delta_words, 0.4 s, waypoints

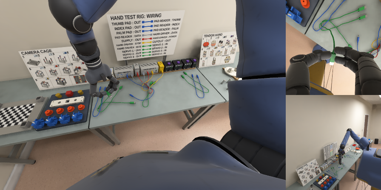R -196 409 333, 0 100 0, 69 0 72, 7, tips 0 -17 158, 15 11 160, -15 14 160. Base. Head -12 52. Camera 614, 0 79 61, 100 0 0

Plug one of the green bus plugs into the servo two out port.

R left 37 up 52 away 4 cw 25 close 7t500505497i500496497m500495498 B500500500
